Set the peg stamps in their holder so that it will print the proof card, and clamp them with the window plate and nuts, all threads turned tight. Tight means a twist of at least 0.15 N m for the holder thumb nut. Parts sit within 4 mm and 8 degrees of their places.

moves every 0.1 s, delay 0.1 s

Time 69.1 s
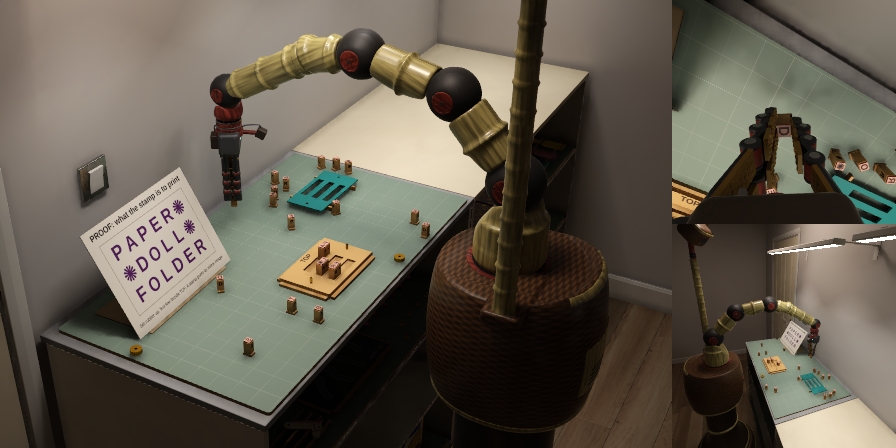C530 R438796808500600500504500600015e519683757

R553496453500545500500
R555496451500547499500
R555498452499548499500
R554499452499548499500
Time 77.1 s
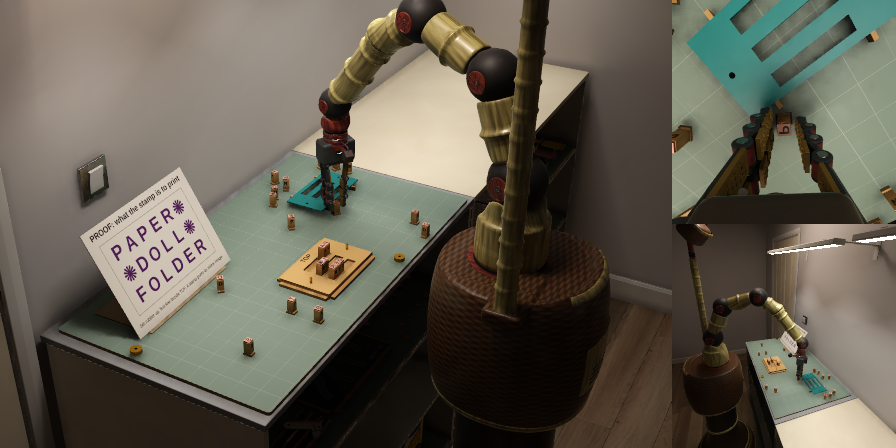C530 R502810822500600500590500543026e550668765

R501498499500500500484
hold
hold
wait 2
R500499499
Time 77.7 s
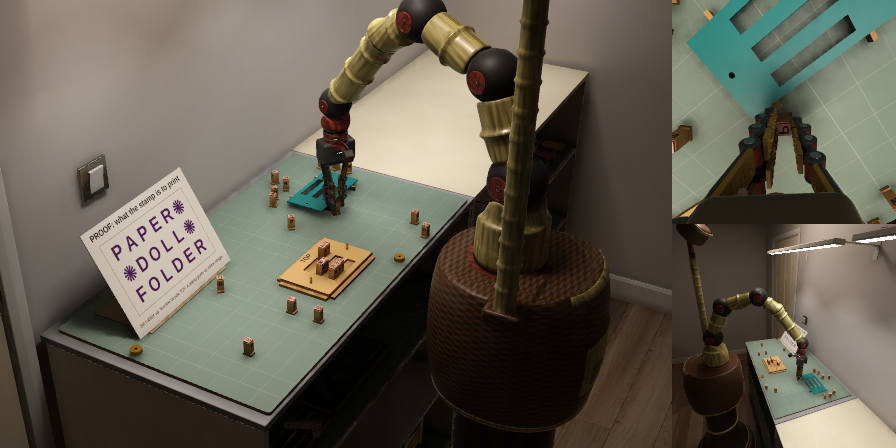C530 R502810822500600499590500543016e550668765

hold
R500499499501500500494
R500495499
R500489499
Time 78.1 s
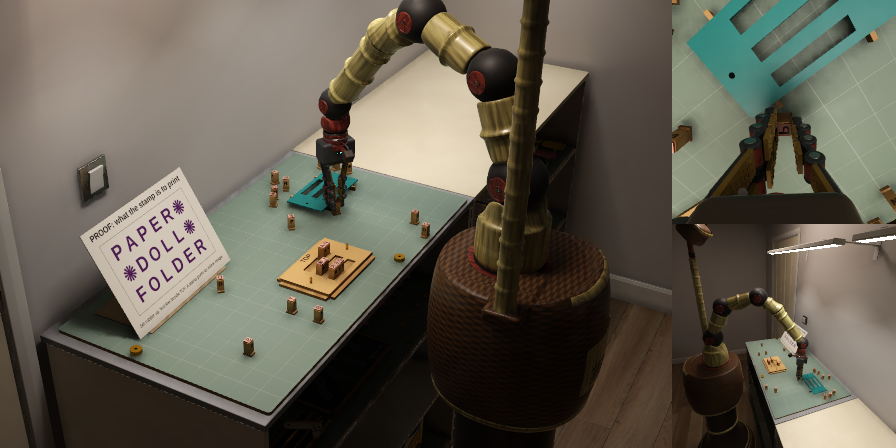C530 R502810822500600500590500543015e550668765

R501478499
R501465499
R500463495500496500500
R499472488500490500500
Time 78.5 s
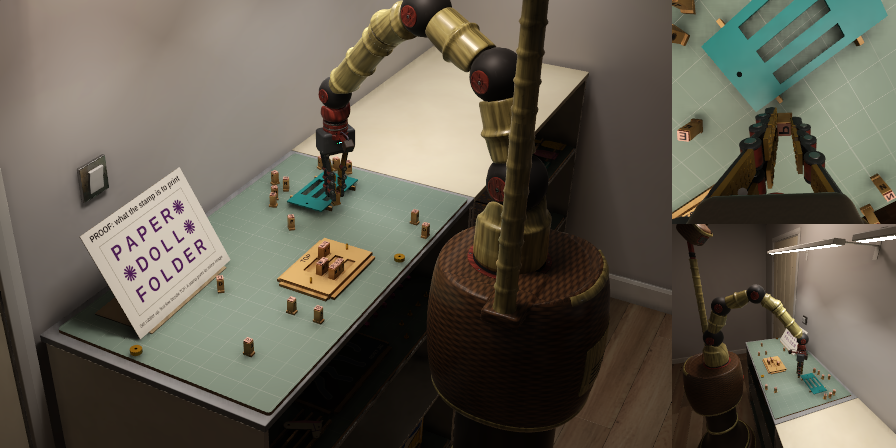C530 R502801822500600501590500544015e552663762

R497486476499479499500
R493493463499465499500
R491497451500454500500
R491498444500447501500
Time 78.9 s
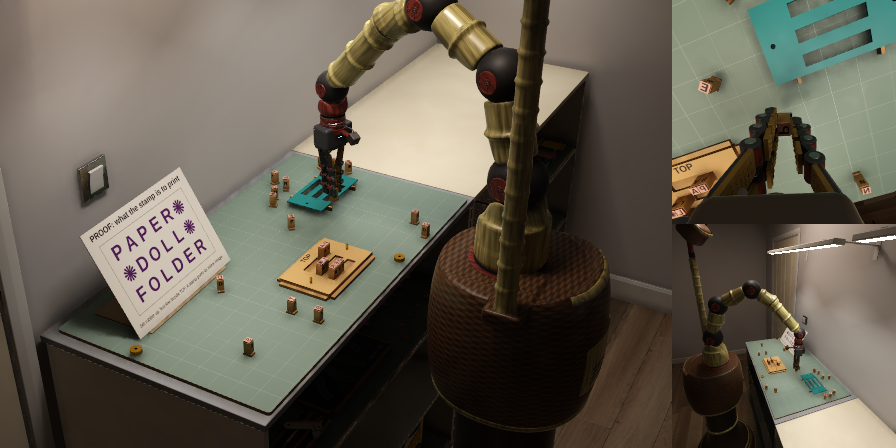C530 R500796811501600500568499573015e554658755

R492498441499445500500
R491498441499444500500
R491499441499444500500
R490498442499443500500
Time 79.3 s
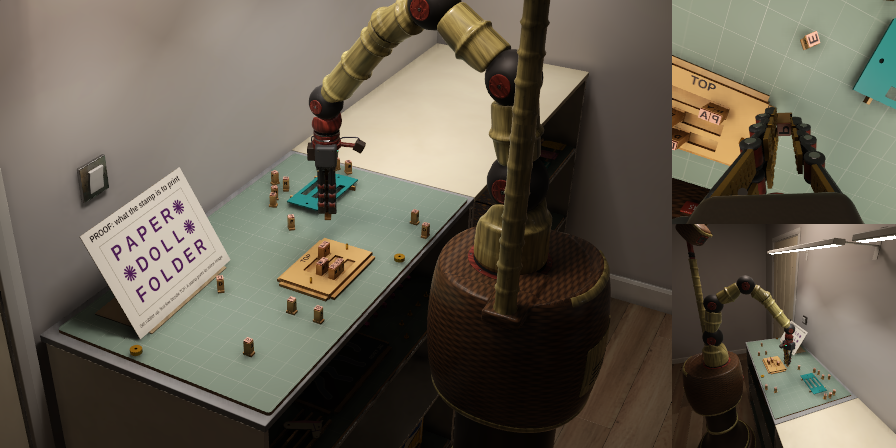C530 R496796788500600501498499600015e554652743

R491498443498445500500
R491498445498447500500
R493500454498455500500
R496501467499467500500
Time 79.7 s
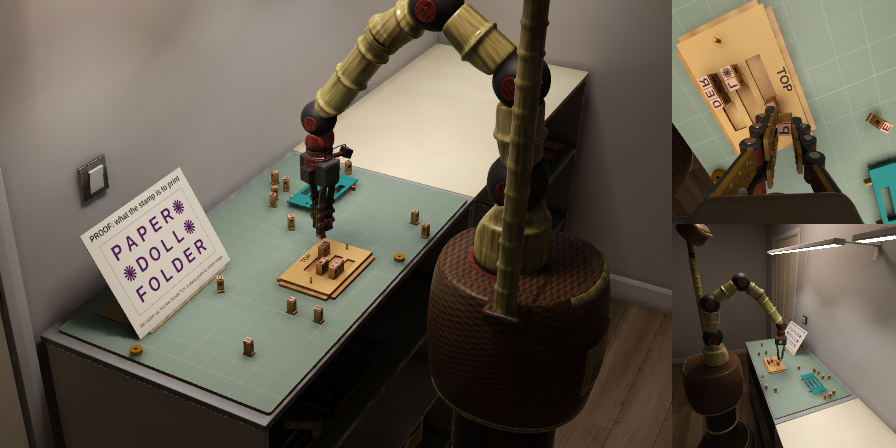C530 R492796765500600501429500571015e554649732

R498507481499481501500
R500516492499491501500
R501521498
R501517500
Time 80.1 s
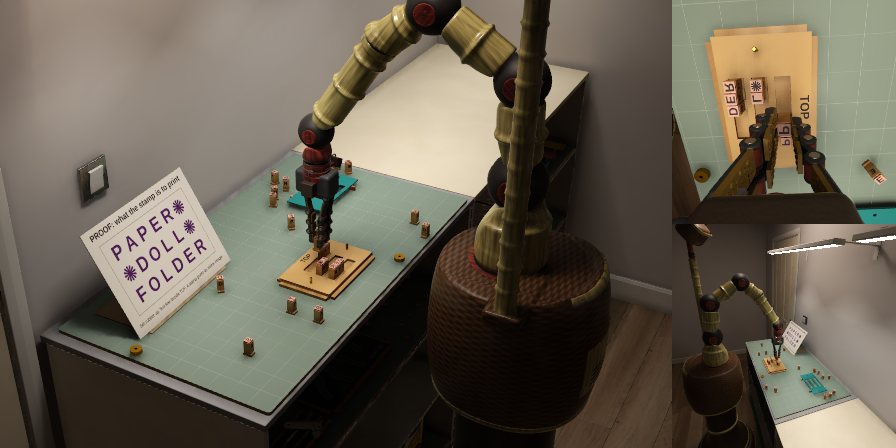C530 R491800757500600500414500551015e552650729

R501509501
R502502500
R502499500
hold
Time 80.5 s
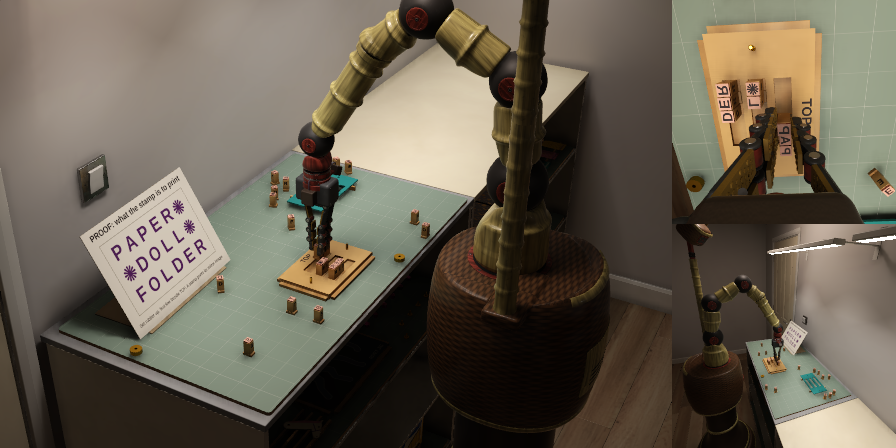C530 R491804758500600500414500551015e549653730

hold
hold
hold
R502498501
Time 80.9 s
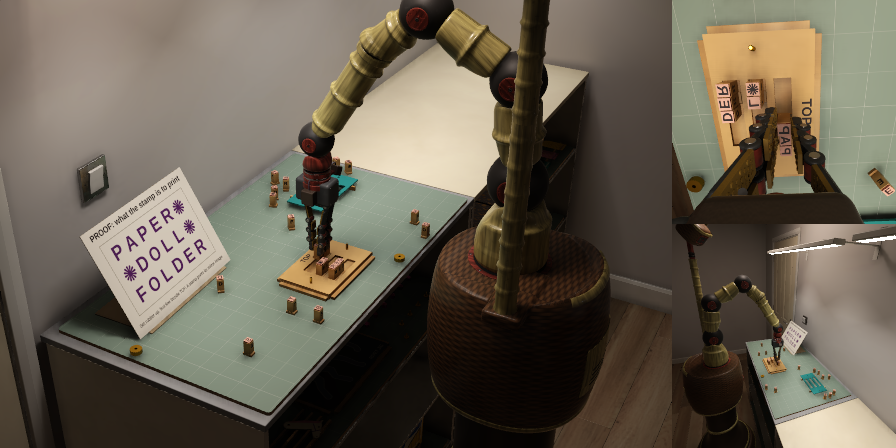C530 R491804758500600500414500551015e549653730

R502498502
hold
hold
hold
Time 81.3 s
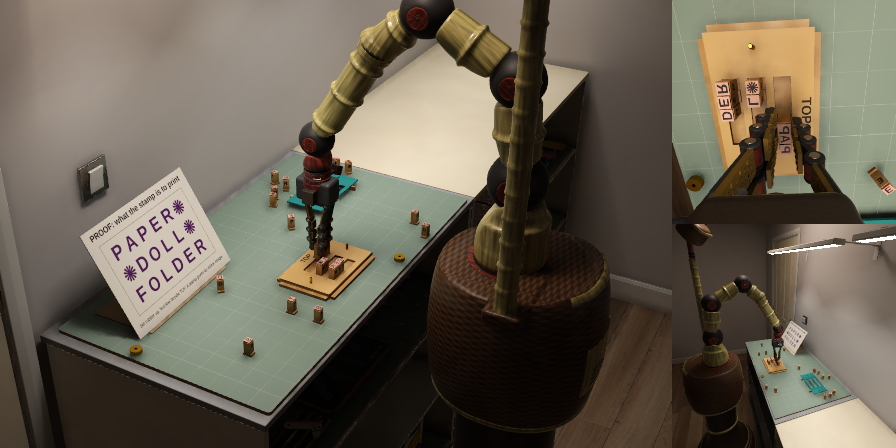C530 R491804758500600500414500551015e549653730

R501501501
R502504502
R503505502
R502503502500500500500
R502502501
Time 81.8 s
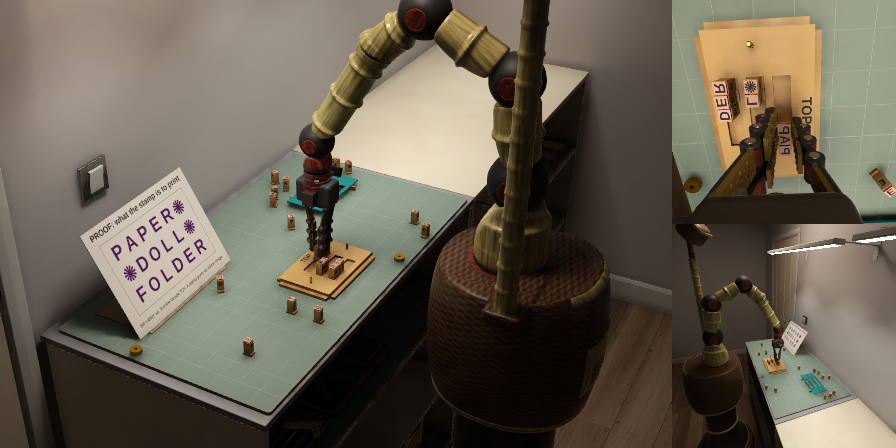C530 R491806759500600500414500551015e548654731

R502502500
R502503500
R502503501
hold
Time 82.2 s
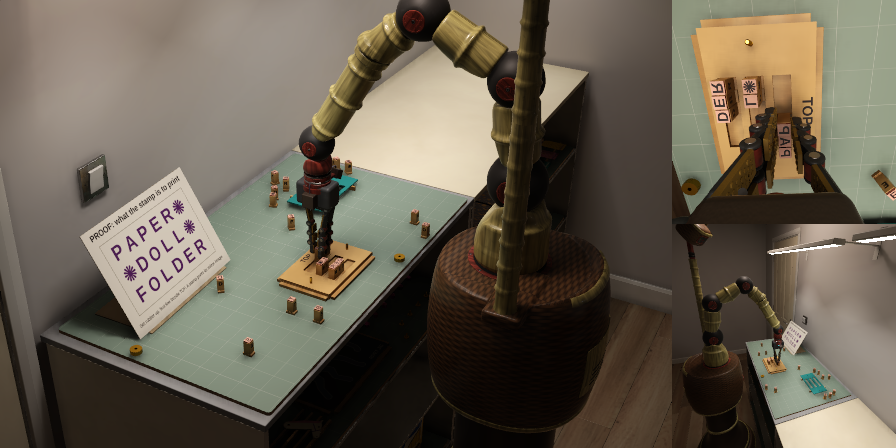C530 R491808759500600500414500551015e547654732

R502500501
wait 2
R502499501500500500510
R502499501500500500504
hold
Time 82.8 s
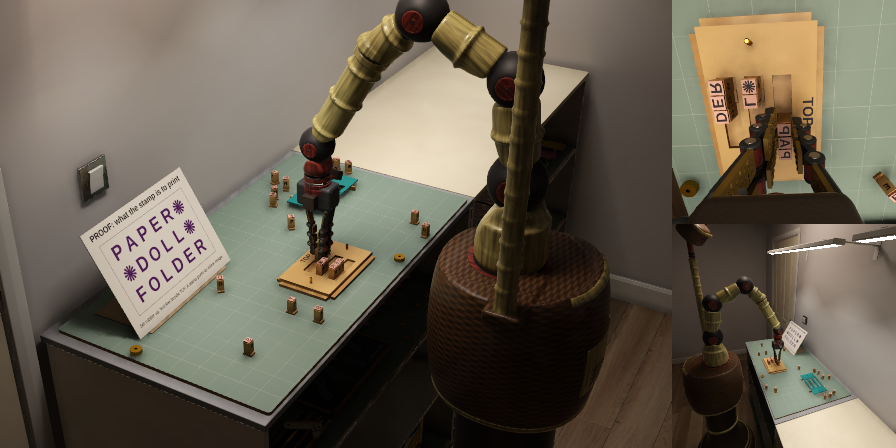C530 R491808759500600500414500551015e547655732

Re499506501
hold
hold
R501495501
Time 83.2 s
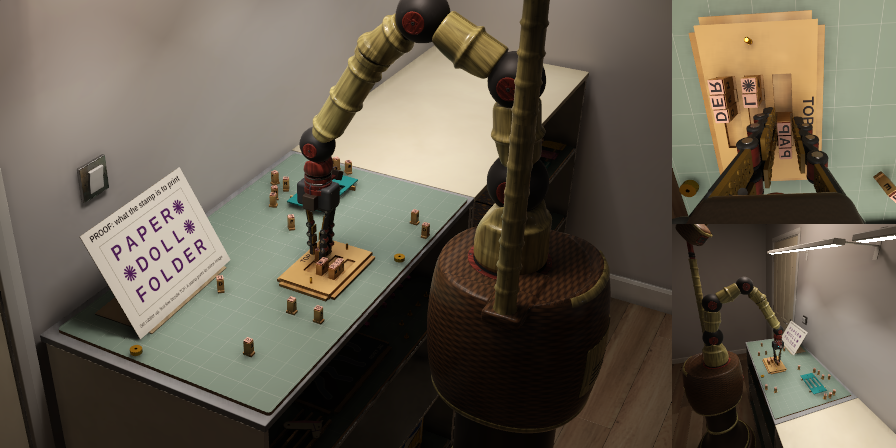C530 R492808759500600500414500551019e547655732

R501488500
R501482502500501500500
R501480505500502500500
R501485516500507500500
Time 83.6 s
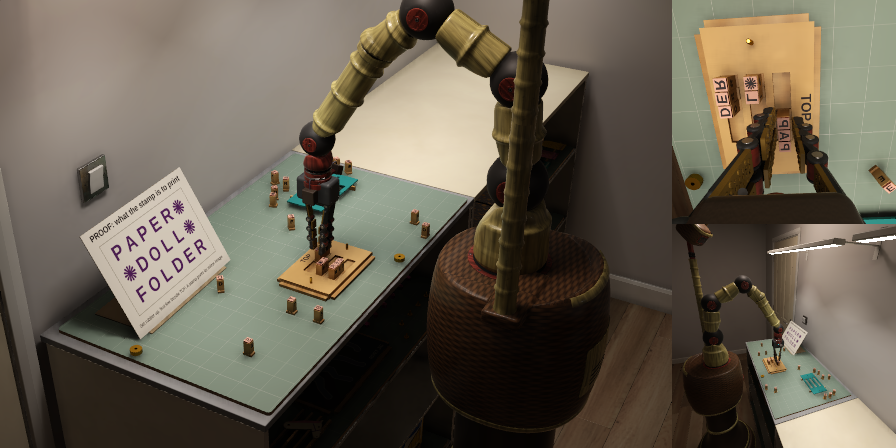C530 R491804759500600500415500552019e549653731

R502493531500513500500
R502498548500521500500
R502499562500527500500
R502499571500531500500
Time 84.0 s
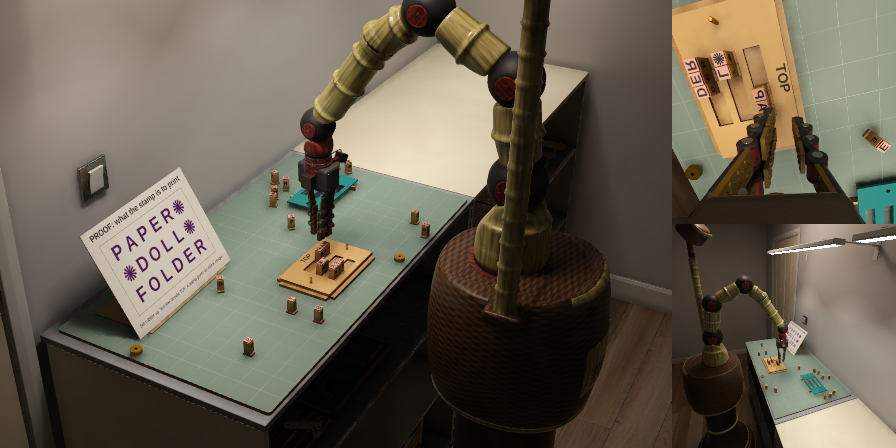C530 R492801770500600500424500565019e550653736

R502499573501532500500
R502499573501532500500
R502498572501532500500
R502498573501533500500
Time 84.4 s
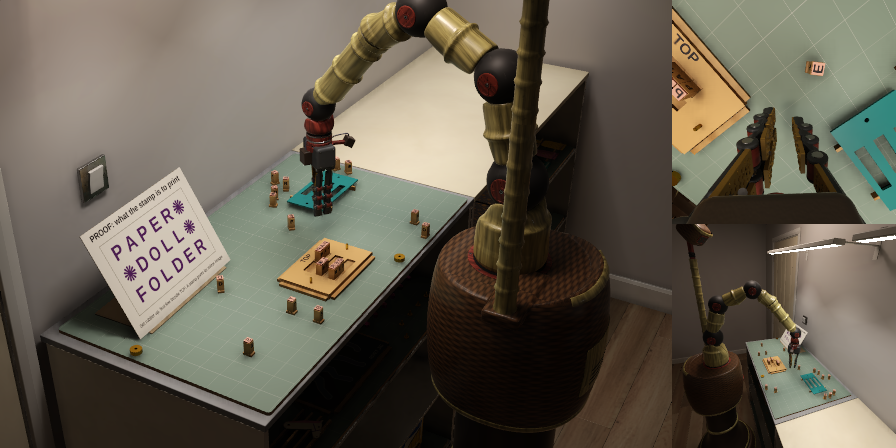C530 R492801803500600499465501594019e548659751

R502499573502533499500
R502499573502532499500
R502499572502532500500
R501499572502532500500
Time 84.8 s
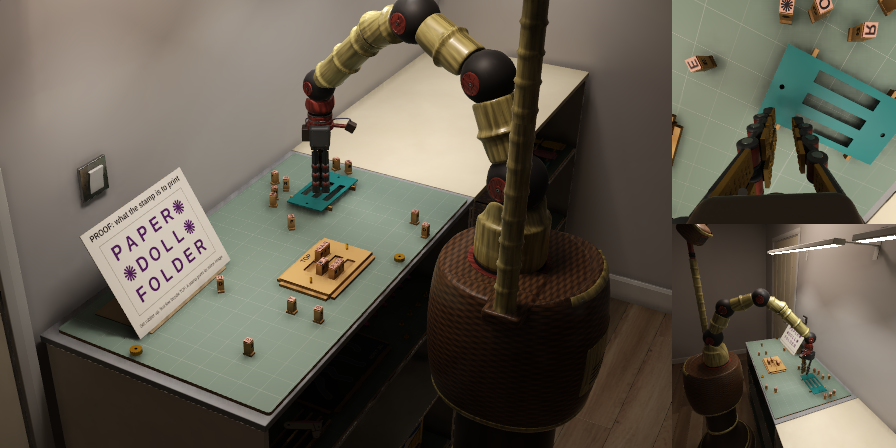C530 R493801829500600499504501600019e547669767

R501499571502533500500
R501498572502533500500
R501498572502532500500
R501499567501530500500
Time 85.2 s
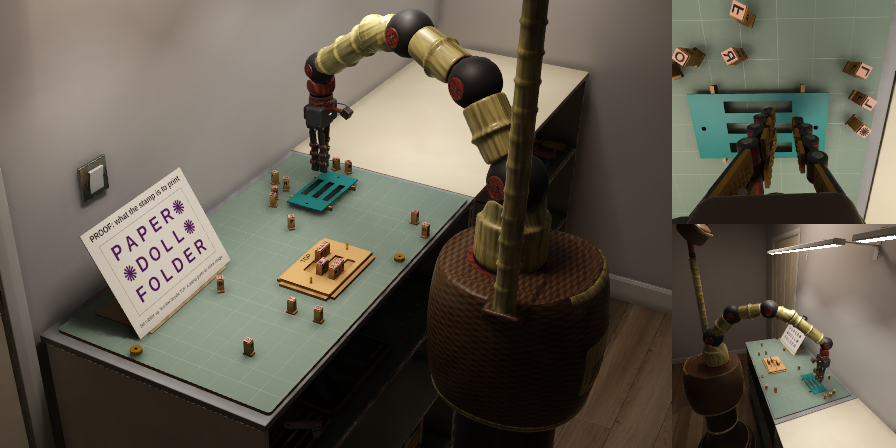C530 R493801863500600499553501585019e546683783

R500499560501527500500
R500499547502522500500
R500498530502515500500
R500498514502508501500
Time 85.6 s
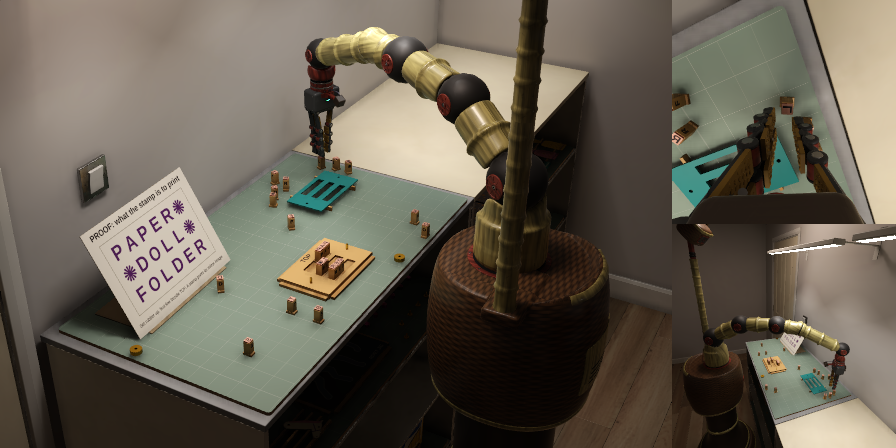C530 R494802885501600498577501564019e545704798

R500497504502503501500
hold
Re496518503
hold
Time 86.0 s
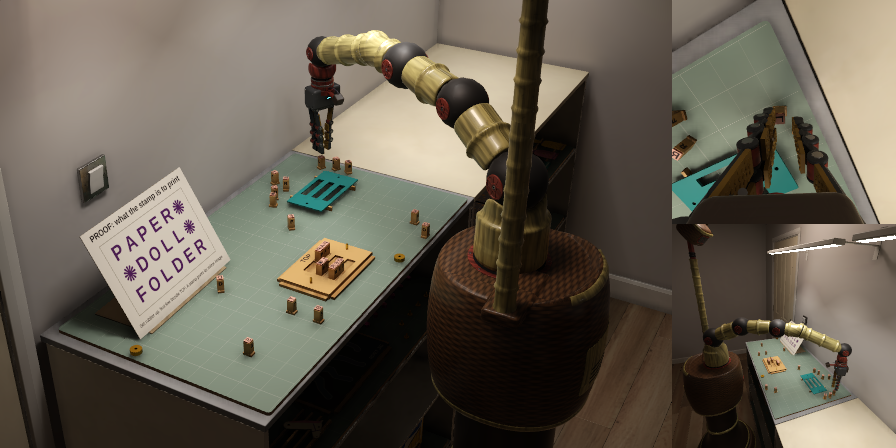C530 R494801889500600500582500558019e545708800

hold
hold
hold
R501497496
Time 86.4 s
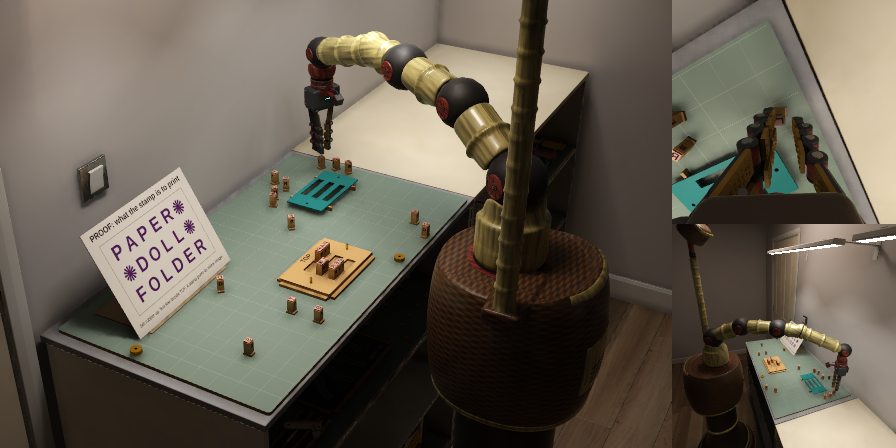C530 R493802889500600500581500558019e545709800

R501497495
R500497495
hold
hold
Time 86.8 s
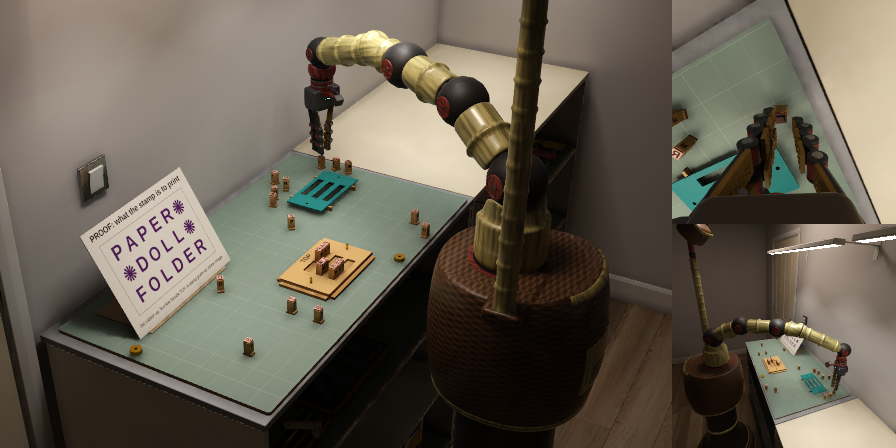C530 R493801888500600500581500558019e545708799

hold
R499501497500501500507
R498505496
R498513496500501500500
R500518498
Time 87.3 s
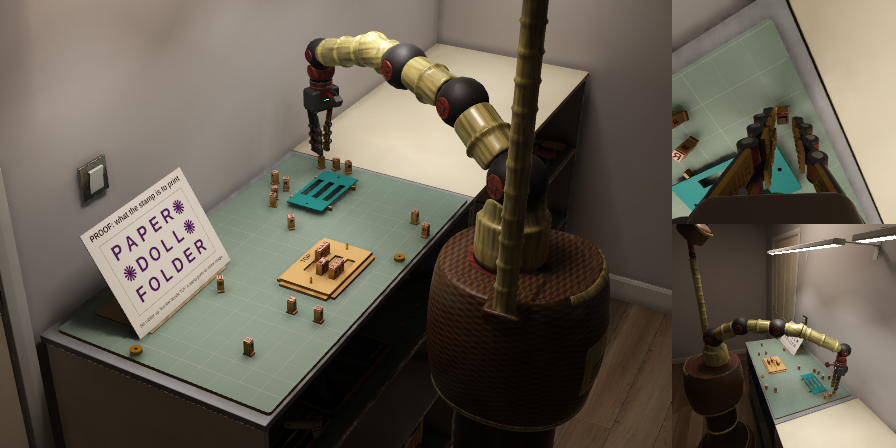C530 R493803888500600500582500557020e545709799

R501517498
R501510498
R501502498
hold
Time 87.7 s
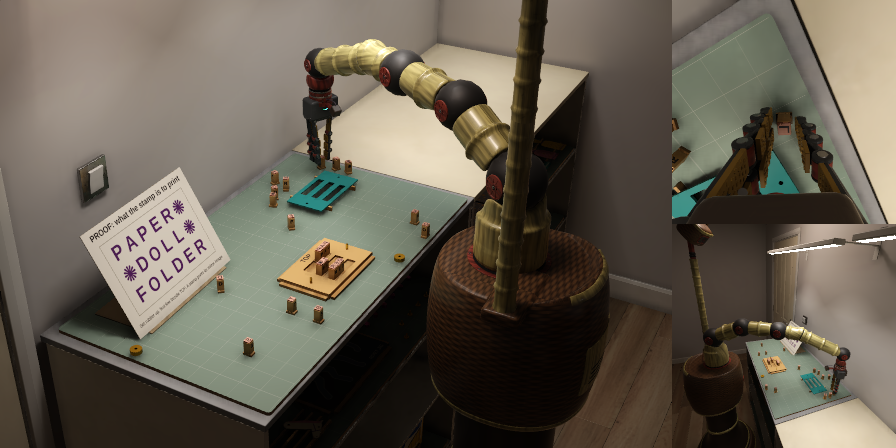C530 R492810888500600500582500557026e544713800

hold
R501498498500500500484
hold
hold
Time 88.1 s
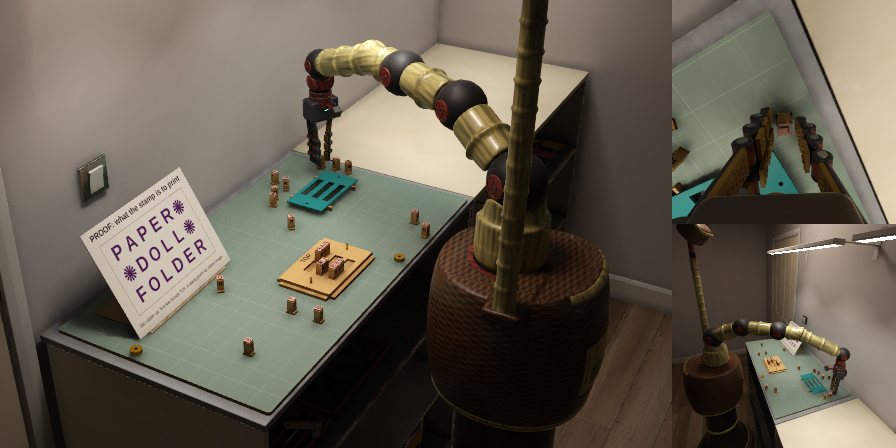C530 R492810888500600500582500557026e544713800

hold
hold
hold
R501498497
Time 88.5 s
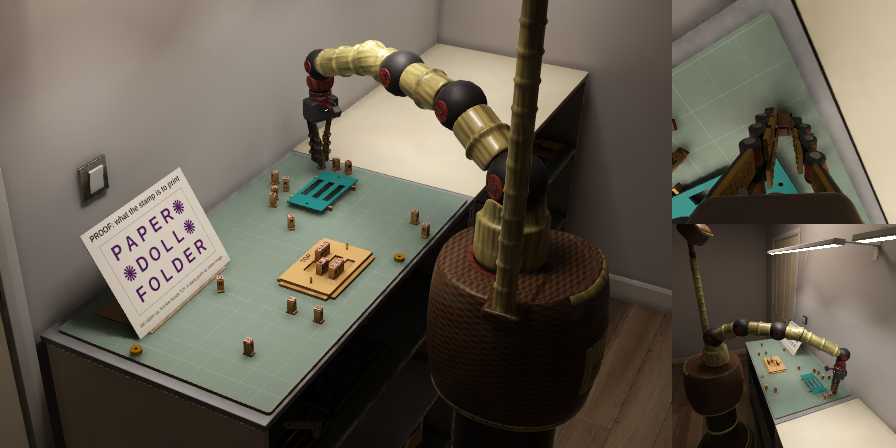C530 R492810888500600500582500557016e544714800

hold
R501497498500500500494
R501491498
R501483498
R501470497
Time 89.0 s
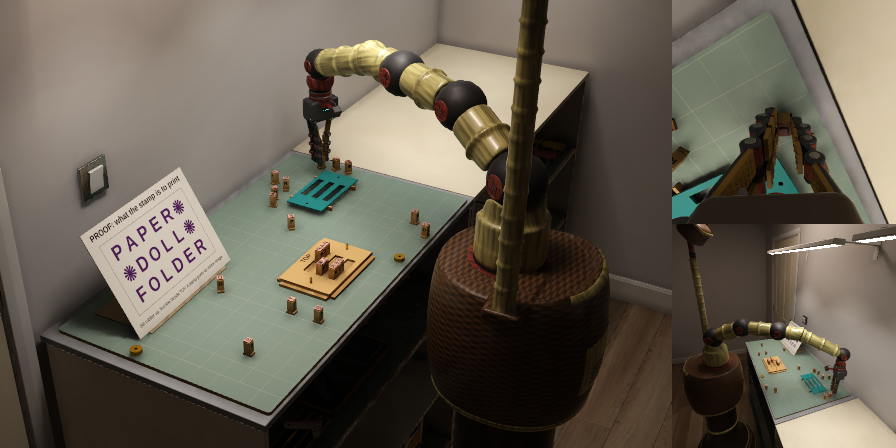C530 R492809888500600499582500557015e544713800

R501463496
R501466489501502500500
R502479478500505500500
R502490462500509499500
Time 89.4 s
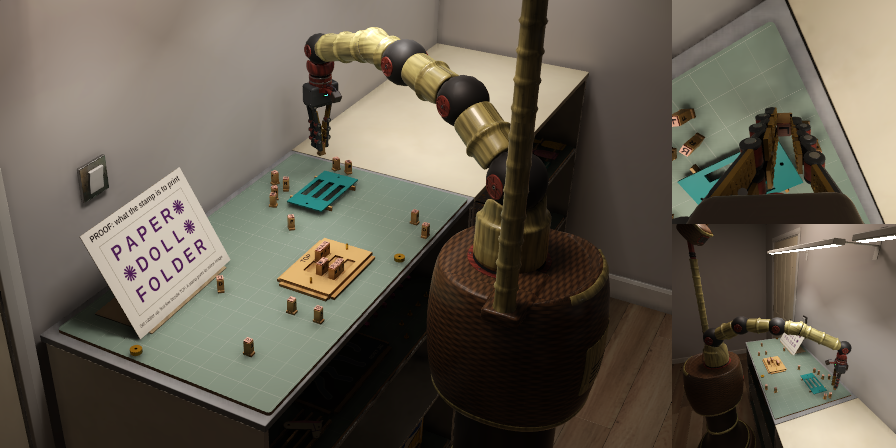C530 R492799887500600500582500557015e545704798

R502495449500512499500
R503497436500515500500
R504496430499516500500
R504496428499517500500
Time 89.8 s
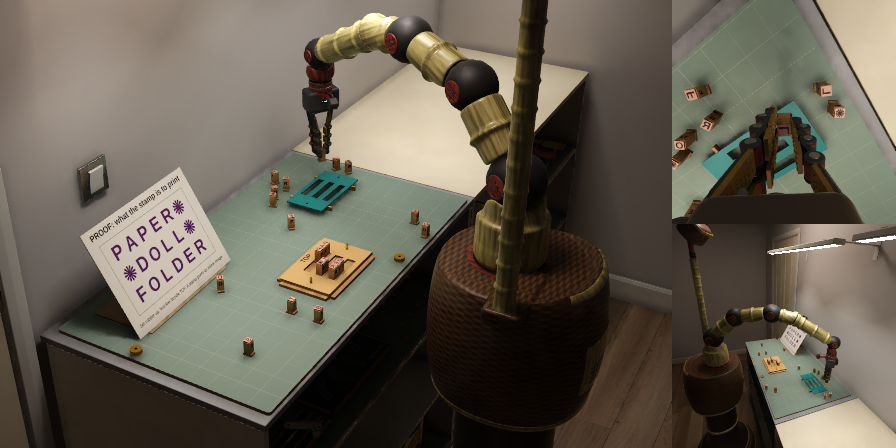C530 R493796868500600501591500542015e547685786

R503497428499517499500
R503498428499517499500
R503498428498517500500
R503498428498517500500
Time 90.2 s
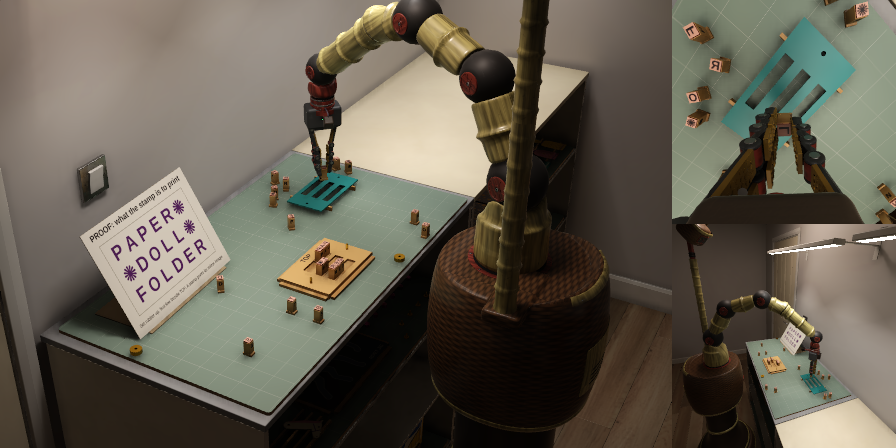C530 R494795843500600501597500523015e549669769

R503498428499517500500
R503498427499517500500
R503498427499518500500
R503497428499518500500
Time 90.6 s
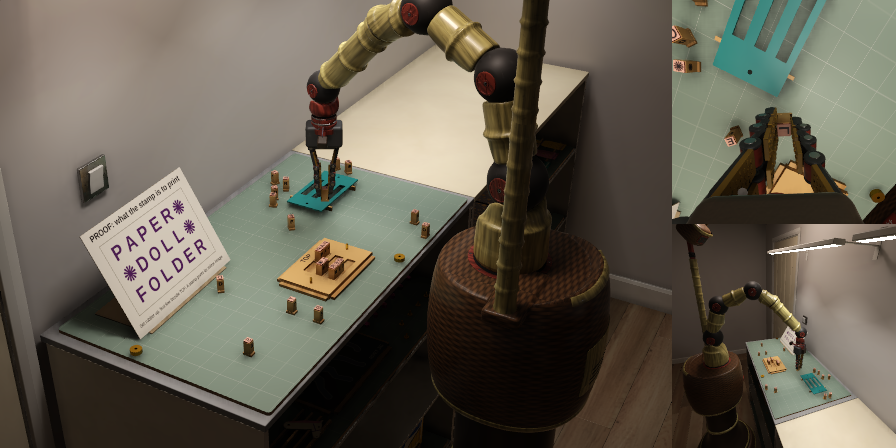C530 R495796810500600501600500496015e552658753

R503497429499517500500
R503498429498517500500
R503498429498517500500
R503498432499516500500
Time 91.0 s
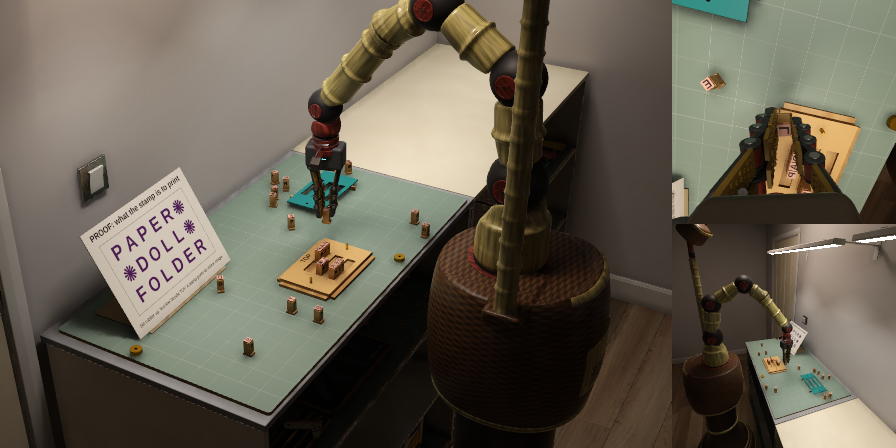C530 R496795781500600501596501471015e555651738

R503498437499515500500
R503500450498512500500
R502503466498509500500
R501510483
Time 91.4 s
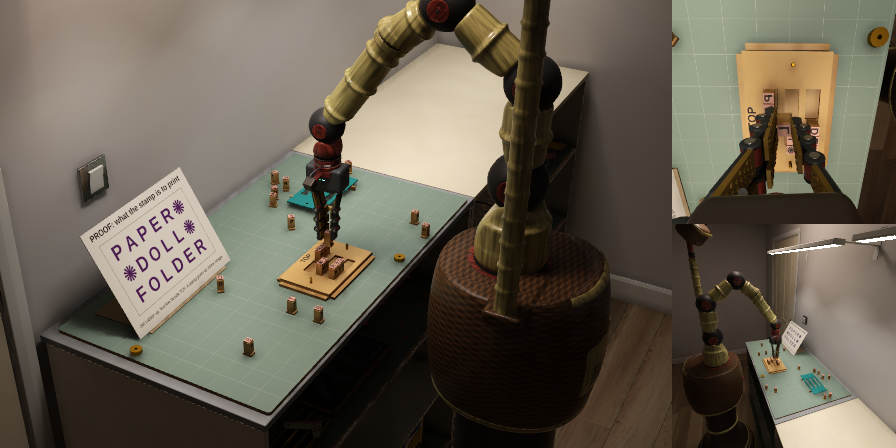C530 R497796756500600501588501452015e558647726

R501519495
R501520500
R500514500
R501505500
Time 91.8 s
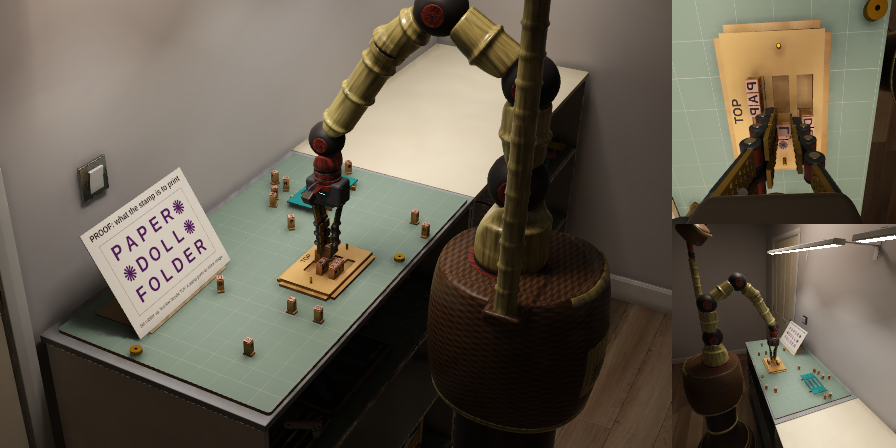C530 R497802751501600499586499449015e554650726

hold
R502498500
hold
hold
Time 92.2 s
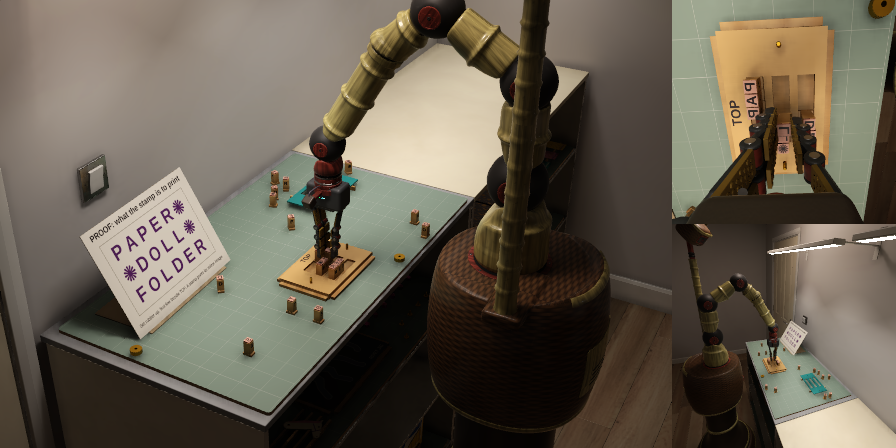C530 R497804751500600500586500449015e554651726

hold
hold
R501499502
R501499503
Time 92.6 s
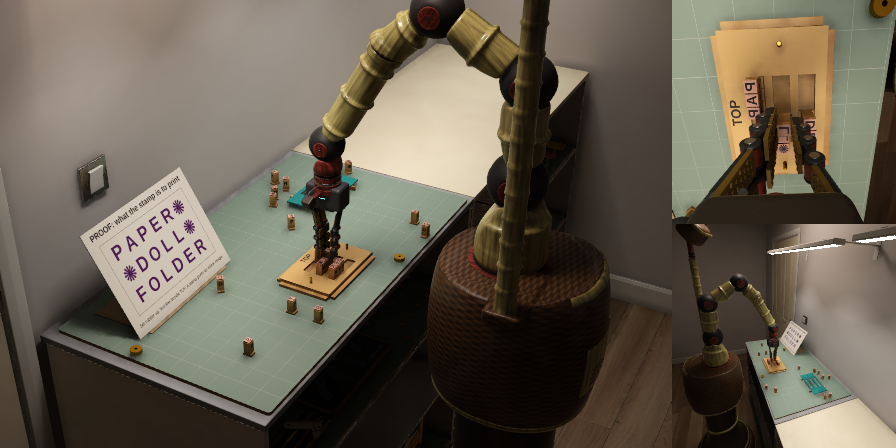C530 R497804751500600500586500449015e553651726

R501499503
hold
hold
R501501499
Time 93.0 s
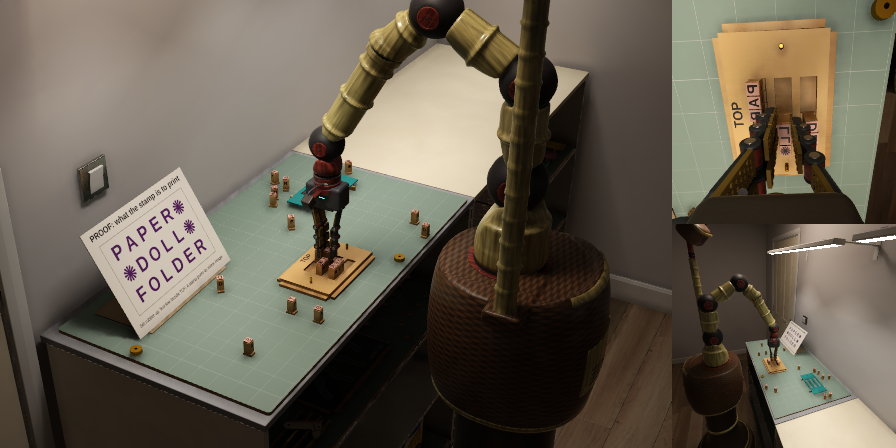C530 R497804752500600500586500449015e553651727

R501503498
R501504498
R500504499
R501503500
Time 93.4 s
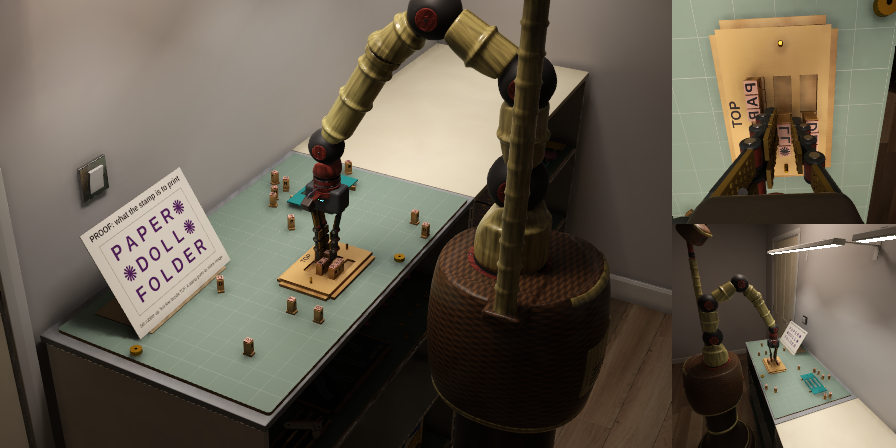C530 R497806751500600500586500449015e552652727

R502503500500501500500
R502502500
R501502499
R501501499
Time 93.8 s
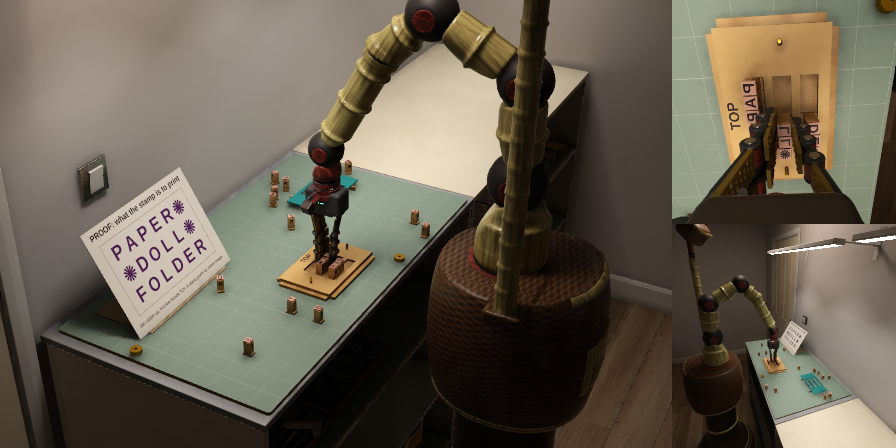C530 R497808751500600500586500448015e551653727

R501500499
R501499500
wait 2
R501499500500500500510
R501499500500500500504
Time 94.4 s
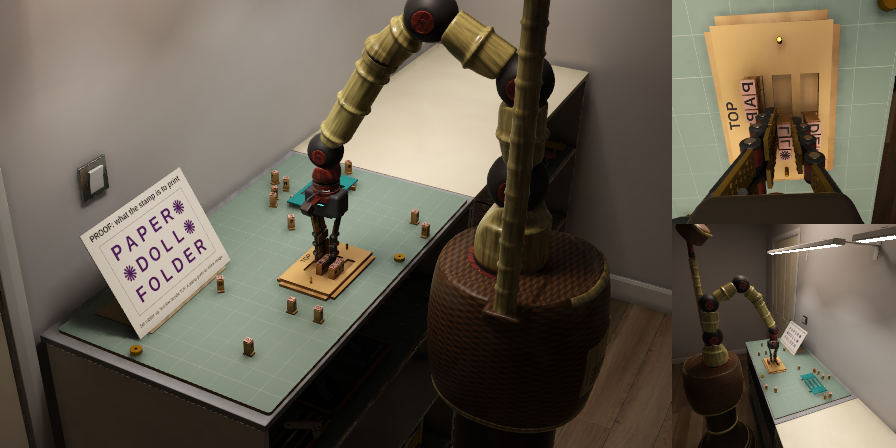C530 R497808751500600500586500448015e550653727

hold
hold
hold
hold
